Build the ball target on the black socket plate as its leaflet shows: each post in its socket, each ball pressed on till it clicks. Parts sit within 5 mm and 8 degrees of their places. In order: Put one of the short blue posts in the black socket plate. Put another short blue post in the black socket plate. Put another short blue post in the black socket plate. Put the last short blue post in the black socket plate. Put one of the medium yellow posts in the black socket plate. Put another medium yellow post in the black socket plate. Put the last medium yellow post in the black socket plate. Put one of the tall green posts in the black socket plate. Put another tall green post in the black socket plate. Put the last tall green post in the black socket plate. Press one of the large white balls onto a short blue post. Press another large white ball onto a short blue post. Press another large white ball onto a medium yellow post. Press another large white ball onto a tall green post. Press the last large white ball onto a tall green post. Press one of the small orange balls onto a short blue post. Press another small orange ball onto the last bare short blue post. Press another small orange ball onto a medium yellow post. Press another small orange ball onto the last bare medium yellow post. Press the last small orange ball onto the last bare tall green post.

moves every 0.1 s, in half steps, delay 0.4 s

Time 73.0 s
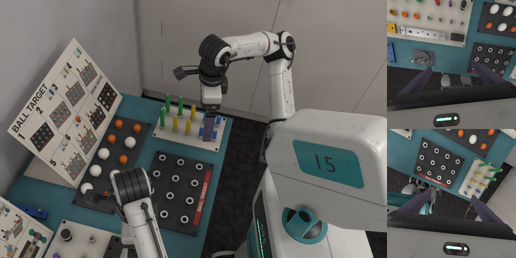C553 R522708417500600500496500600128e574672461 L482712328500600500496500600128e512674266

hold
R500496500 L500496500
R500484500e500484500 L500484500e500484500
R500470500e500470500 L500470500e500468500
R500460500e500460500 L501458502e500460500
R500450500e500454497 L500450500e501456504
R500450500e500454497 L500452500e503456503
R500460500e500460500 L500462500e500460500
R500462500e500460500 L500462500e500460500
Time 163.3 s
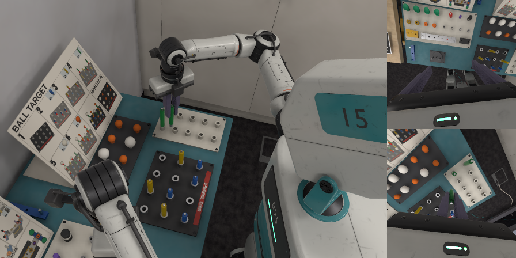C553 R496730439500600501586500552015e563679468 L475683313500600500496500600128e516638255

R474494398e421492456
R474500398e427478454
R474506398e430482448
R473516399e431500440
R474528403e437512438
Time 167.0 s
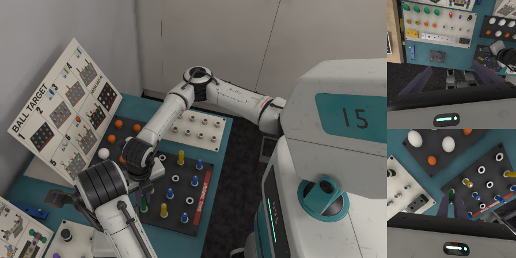C553 R478753373500600500586500551015e516690438 L475683313500600500496500600128e516639255

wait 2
R500498500
R500488500
R500474500
R500458500
R500442503
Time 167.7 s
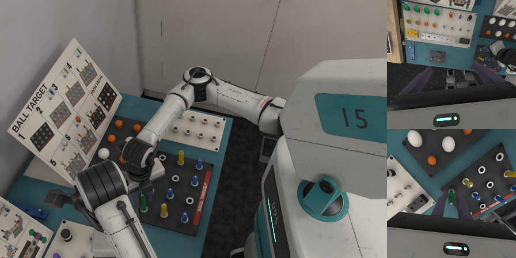C553 R478753373500600500586500551030e516690438 L475683313500600500496500600128e516639255

R502428512
R504422525
R507436553
R509454582
R511468597
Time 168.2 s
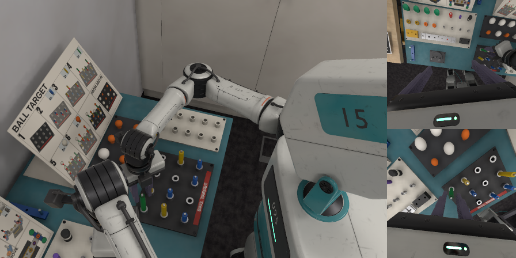C553 R478740374500600500586500551030e516685438 L475683313500600500496500600128e516639255

R512478598
R513486600
R512490601
R510492602
R512496601
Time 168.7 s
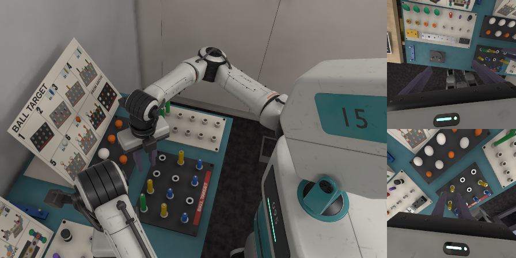C553 R481727396499600499586501551030e528680451 L475683313500600500496500600128e516639255

R513500602
R513504602502498499500
R512510601
R510514599
R511520594
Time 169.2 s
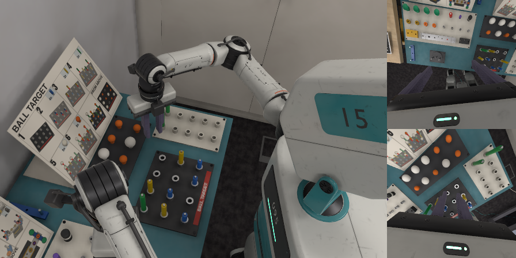C553 R484726424500600499586501551030e546679463 L475683313500600500496500600128e516639255

R511524584
R508532565
R505536545
R503532523
R501526507
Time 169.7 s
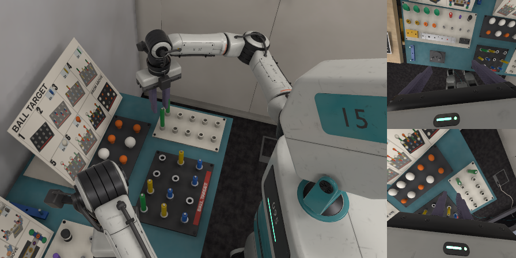C553 R488730450500600499585500552030e559679467 L475683313500600500496500600128e516639255

R498518501
R499508498
hold
R500502500
hold
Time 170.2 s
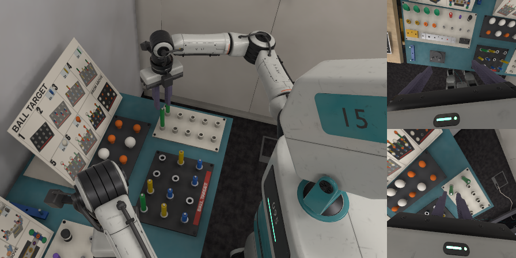C553 R489738456500600500585500552030e562679468 L475683313500600500496500600128e516639255

hold
R500512500
R498526501
R498542501
R500550500
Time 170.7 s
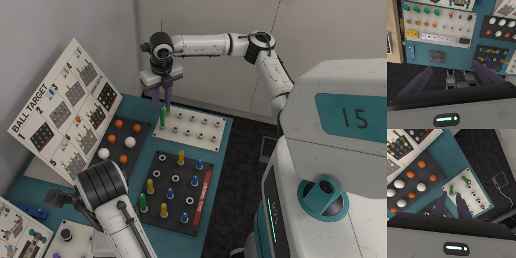C553 R488739456500600500586500552030e562679468 L475683313500600500496500600128e516639255

R500548500
R500538500
R499524498
R500512500
R500506500
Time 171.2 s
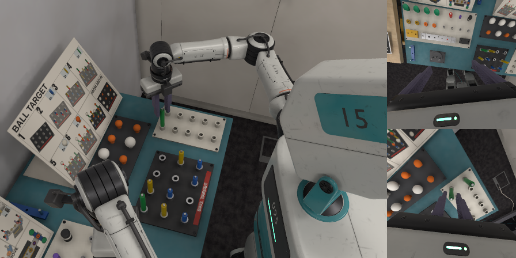C553 R488748456500600500586500552030e562680468 L475683313500600500496500600128e516639255

hold
hold
hold
R500498500500500500470
hold
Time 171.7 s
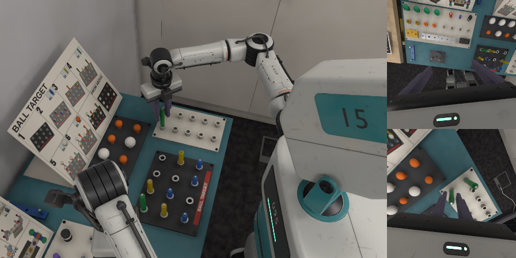C553 R488753456500600500586500552030e562681468 L475683313500600500496500600128e516639255

hold
hold
hold
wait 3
R500494500
R500484500
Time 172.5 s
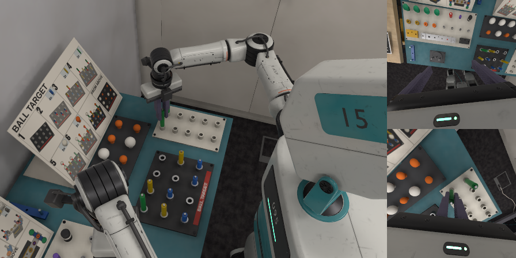C553 R488753456500600500586500552015e562681468 L475683313500600500496500600128e516639255

R500468497
R502452496
R507446477
R513452446
R518466424
R521476411500500500500
R525486406e486496498
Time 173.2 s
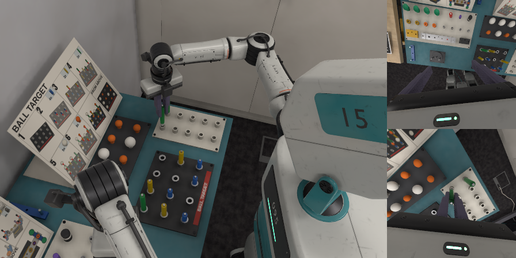C553 R488747456500600500586500552015e562680468 L475683313500600500496500600128e516639255

R525490403e478496495
R525496403e469502494
R525502403e461506490
R523506407e460508488
R522512413e453506483
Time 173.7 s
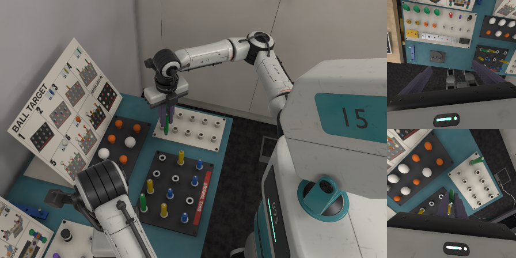C553 R494737433499600501586500552015e559679467 L475682313500600500496500600128e516638254

R520518425
R515524442
R508528463
R505526483
R502520496
